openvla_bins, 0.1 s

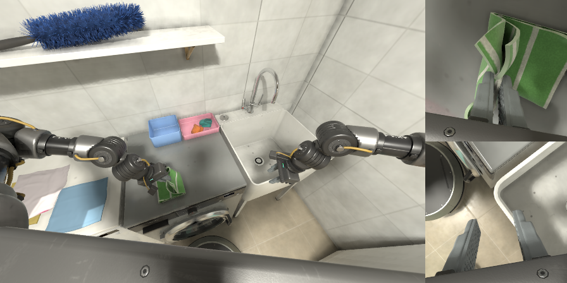R 258 150 618, -27 52 81, 8 -83 55, 40. L -209 173 651, 34 41 84, -87 49 11, 8. Base. Head 5 50. Camera 1006, 0 -64 -77

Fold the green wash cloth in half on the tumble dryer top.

128 128 128 128 128 128 93 121 131 128 129 132 125 14 128 128 128 128 128
